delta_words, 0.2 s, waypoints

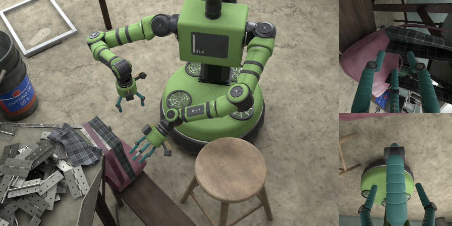R -265 1357 1040, 0 100 0, -97 0 23, 102. L -235 1401 797, -73 44 -53, -1 -78 -63, 51. Camera 1872, -6 81 58, 100 7 0

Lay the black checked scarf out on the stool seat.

R right 0 open 1 L left 18 down 13 near 12 tipaway 0 close 1
